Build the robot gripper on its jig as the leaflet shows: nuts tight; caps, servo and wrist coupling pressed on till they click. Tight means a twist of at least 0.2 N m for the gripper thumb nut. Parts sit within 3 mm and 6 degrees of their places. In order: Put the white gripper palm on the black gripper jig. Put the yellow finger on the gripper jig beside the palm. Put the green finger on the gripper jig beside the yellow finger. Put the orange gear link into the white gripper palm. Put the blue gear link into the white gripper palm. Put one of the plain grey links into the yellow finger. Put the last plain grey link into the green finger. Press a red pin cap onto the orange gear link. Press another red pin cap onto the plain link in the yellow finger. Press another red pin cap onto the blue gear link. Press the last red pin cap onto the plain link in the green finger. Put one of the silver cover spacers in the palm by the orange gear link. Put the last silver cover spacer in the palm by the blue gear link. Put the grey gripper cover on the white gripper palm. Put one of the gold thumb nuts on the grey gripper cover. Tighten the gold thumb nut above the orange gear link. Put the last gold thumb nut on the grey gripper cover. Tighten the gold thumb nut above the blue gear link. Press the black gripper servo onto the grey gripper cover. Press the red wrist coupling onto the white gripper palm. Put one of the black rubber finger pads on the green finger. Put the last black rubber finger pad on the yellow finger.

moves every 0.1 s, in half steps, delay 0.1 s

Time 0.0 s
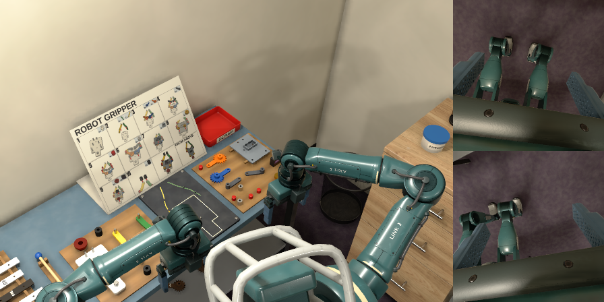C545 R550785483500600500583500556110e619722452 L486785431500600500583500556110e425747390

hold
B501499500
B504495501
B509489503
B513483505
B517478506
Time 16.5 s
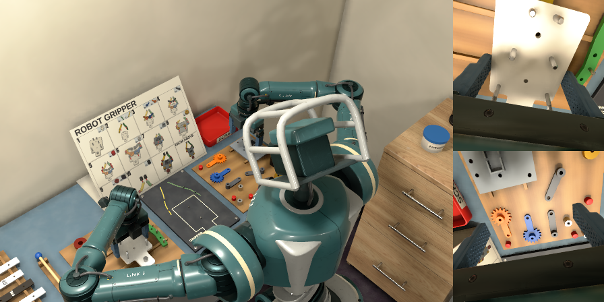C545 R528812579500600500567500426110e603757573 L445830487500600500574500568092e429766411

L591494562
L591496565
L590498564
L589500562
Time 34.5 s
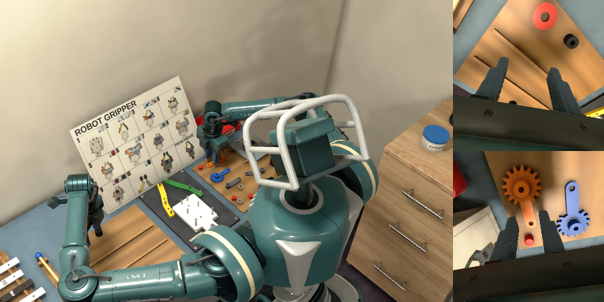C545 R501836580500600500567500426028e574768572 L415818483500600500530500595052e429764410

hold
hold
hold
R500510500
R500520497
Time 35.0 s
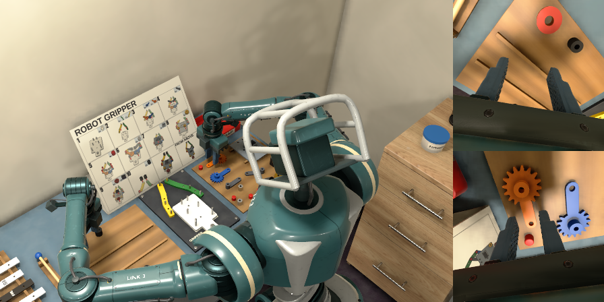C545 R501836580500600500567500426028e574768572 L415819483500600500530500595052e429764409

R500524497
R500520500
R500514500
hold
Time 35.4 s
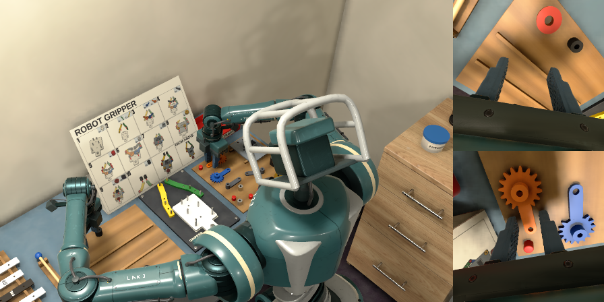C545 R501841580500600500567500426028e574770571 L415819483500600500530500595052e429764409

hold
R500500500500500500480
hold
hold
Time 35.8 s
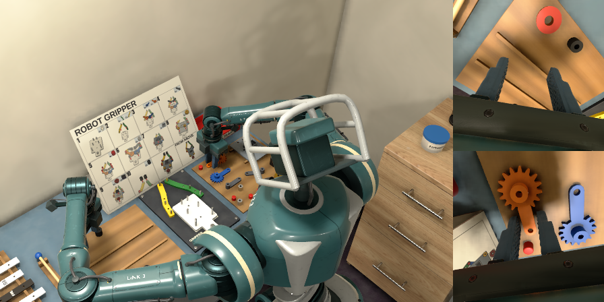C545 R501841579500600500567500426019e574770571 L415819483500600500530500595052e429764409

hold
hold
hold
R500480500
R499460499
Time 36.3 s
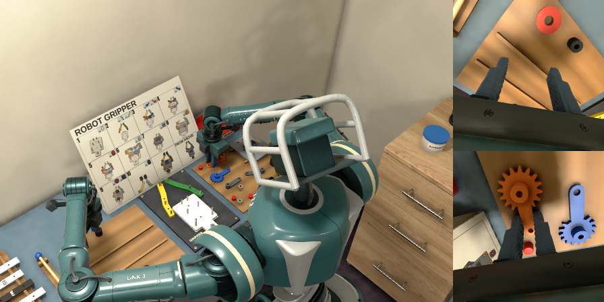C545 R501841579500600500567500426015e574770571 L415819483500600500530500595052e429764409

R492440483500506500500
R480434461500512500500
R465450434500520500500
R456476415499528499500
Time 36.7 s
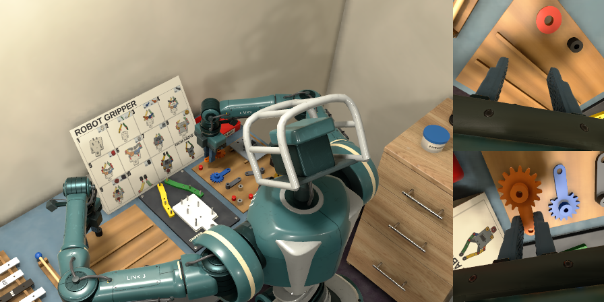C545 R498829574500600500562500422015e573766572 L415818483500600500530500595052e429764409

R451492406499534499500e447490484 L500500500
R451496406500536500500e445494480 Le499492499
R452496408500536500500
R452498408500536500500
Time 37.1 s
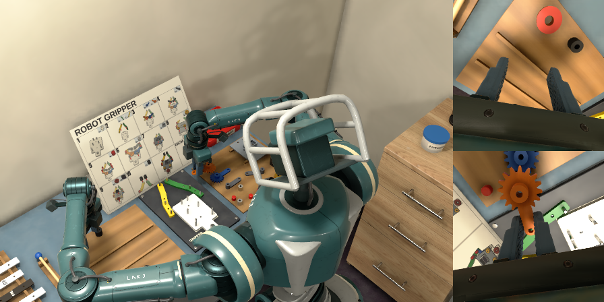C545 R488827555500600500542500409015e563764568 L415818483500600500530500595052e429764409

R453500407500538500500
R455500405500538500500
R456502407500534500500
R459508412499528501500
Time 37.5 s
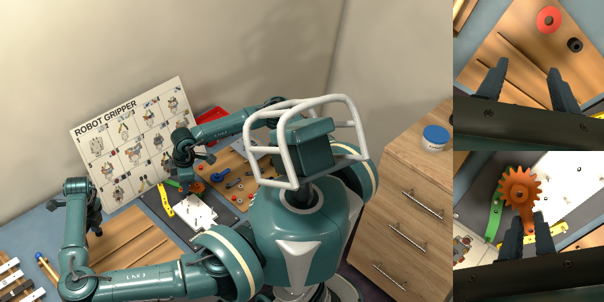C545 R478827535501600500516500401015e550765562 L415818483500600500530500595052e429763409

R468518434499520501500
R481524460500512500500
R491518481
hold
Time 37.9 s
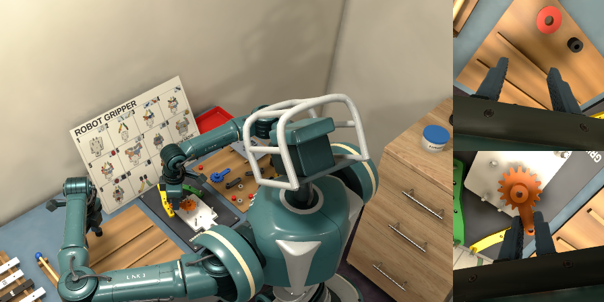C545 R473830522501600500503500400015e540767554 L415818483500600500530500595052e429763409

R500500500
hold
hold
R499504501500502500500
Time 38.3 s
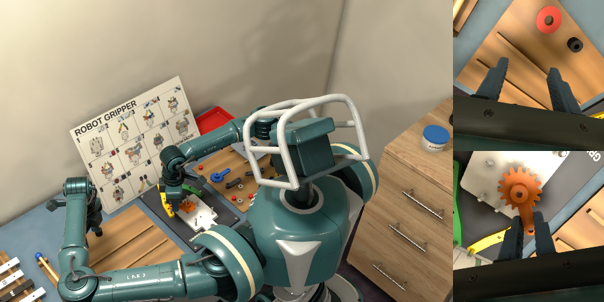C545 R473831522501600500503500400015e540767554 L415818483500600500530500595052e429763409

R497510500
R499514499
R500514500
R500510500
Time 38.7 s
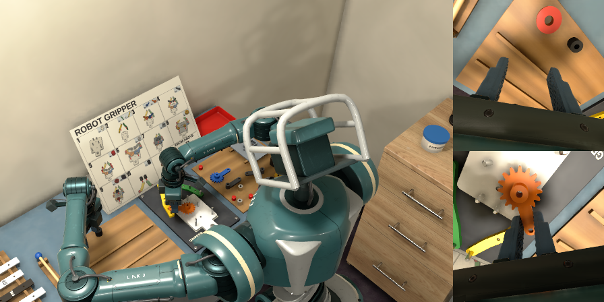C545 R472833522501600500502500400015e540768553 L415818483500600500530500595052e429763409

hold
hold
hold
R500508500
R500514500
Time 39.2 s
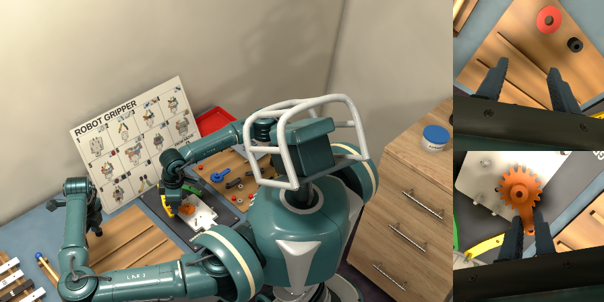C545 R472834522501600500503500400015e540769553 L415818483500600500530500595052e429763409

R500512500
hold
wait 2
R501510501
R501518501
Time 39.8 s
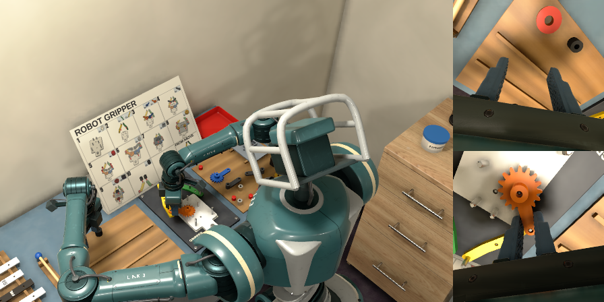C545 R472836522501600500503500400015e540770553 L415818483500600500530500595052e429763409

R501516501
hold
hold
R499502499500500500514
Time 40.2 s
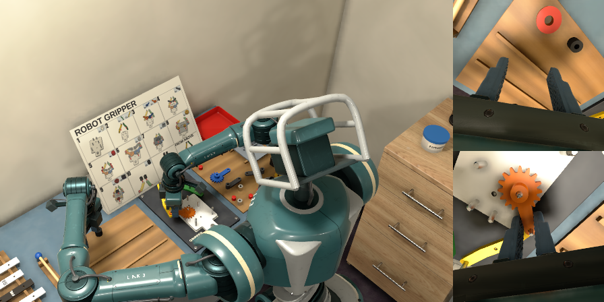C545 R472838522500600500503500400015e540771553 L415818483500600500530500595052e429763409

R499502499500500500509
R500500500
hold
R500496500
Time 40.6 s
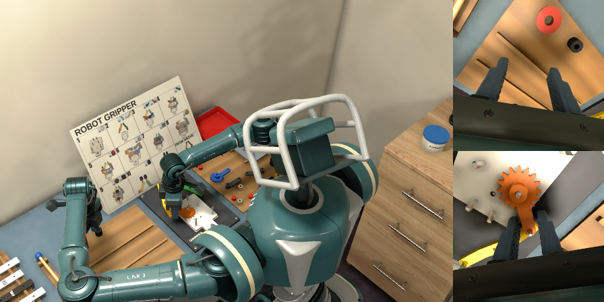C545 R472838522500600500503500400024e540771553 L415818483500600500530500595052e429763409

R500480500
R503462503500498500500
R519444520500494500500
R535440541500486500504
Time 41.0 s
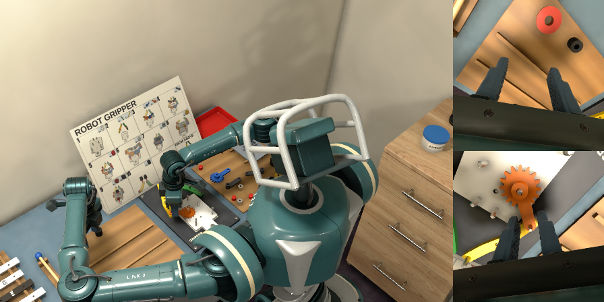C545 R473834523500600500503500400024e540769554 L415818483500600500530500595052e429763409

R555458564500478500500
R567482577500472500500
R572496583499466499500
R574500582499464499500
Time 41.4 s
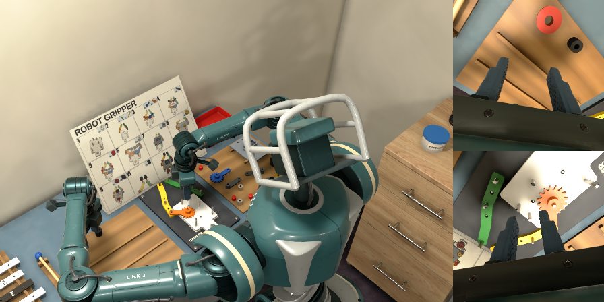C545 R483826535500600500517500402028e552764563 L415819483500600500530500595052e429763409

R574500582500462500500
R572500583500462500500
R571500584501464499500
R571506584501464499500
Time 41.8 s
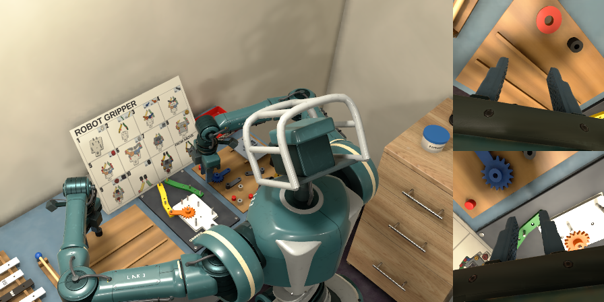C545 R498825552500600500543500410028e571763571 L415818483500600500530500595052e429763409

R565522578500468500500
R556542565499472499500
R533550541500480497500
R512544516501488499500 L500500500
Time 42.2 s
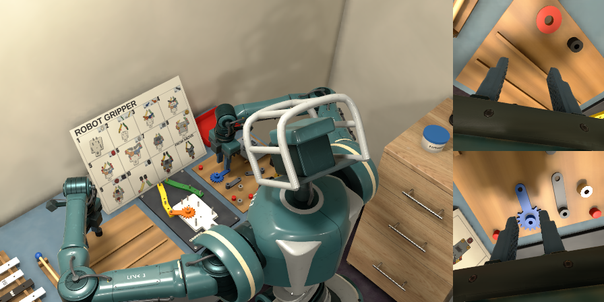C545 R512830568500600499563500422028e586765574 L415818483500600500530500595052e429763409

R500526503
R500510500
hold
hold
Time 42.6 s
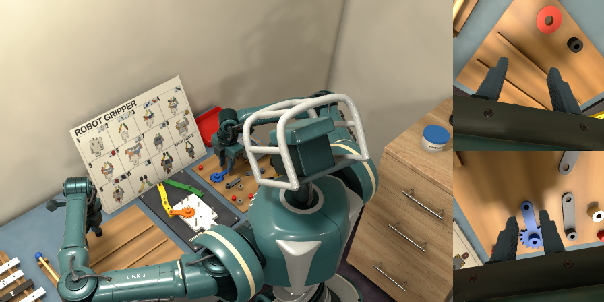C545 R513836571500600500567500426028e587767573 L415818483500600500530500595052e429763409

R497510497
R496520496
R497526497
R499524499e497502500
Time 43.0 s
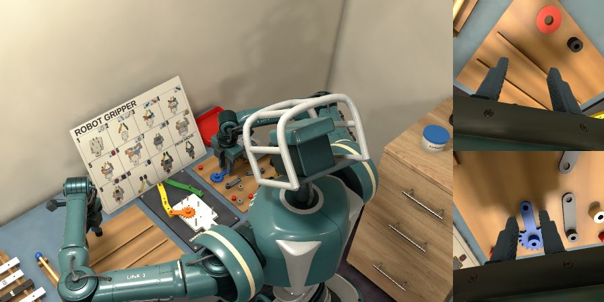C545 R513838570501600500567500426028e586768573 L415818483500600500530500595052e429763409

R500514500
hold
hold
R500500500499500501480
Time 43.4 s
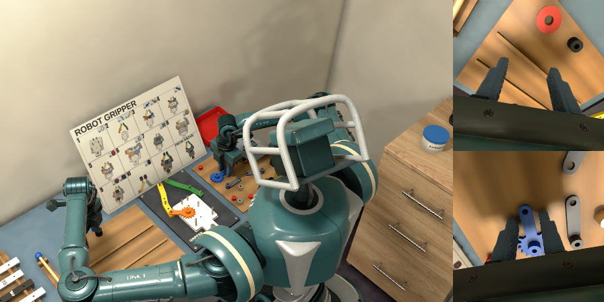C545 R513841570500600500567500426028e585769573 L415818483500600500530500595052e429764409

hold
R500500500500500500500
R500500500
hold
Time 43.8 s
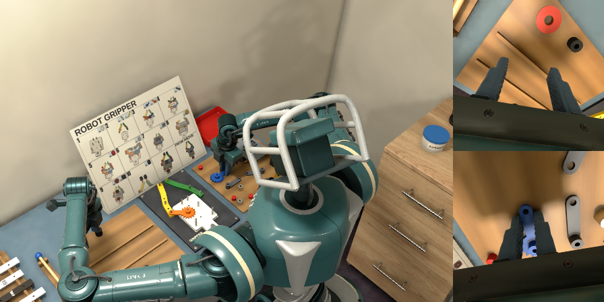C545 R513841570500600500567500426015e586769573 L415818483500600500530500595052e429764409

hold
R500480500
R500456497500498500500
R488436484500490500500
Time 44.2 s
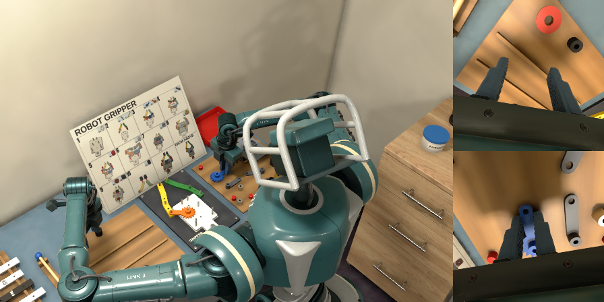C545 R512838570500600500567500426015e586768573 L415818483500600500530500595052e429764409

R474436467500480500500
R463454452500470500500
R462478448500462500500
R462492445499460499500
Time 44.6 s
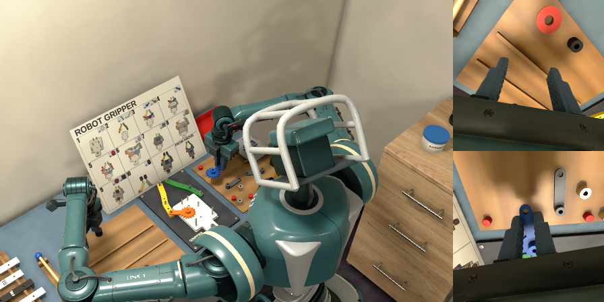C545 R507828562500600500578500438015e582763573 L415818483500600500530500595052e429764409

R462496448500460500500
R463500449500460500500
R465502448500460500500
R464504444500460500500
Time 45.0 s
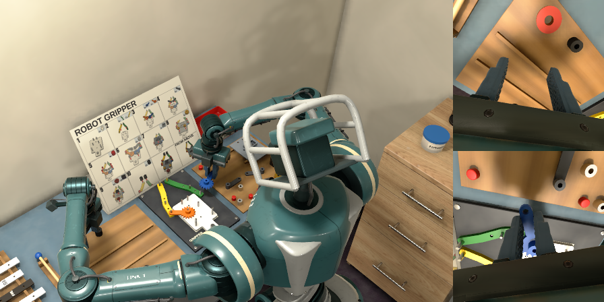C545 R499827551500600500593500464015e572763572 L415818483500600500530500595052e429764409

R461508444499462501500
R468516454499472501500
R478522468500482500500
R489516483
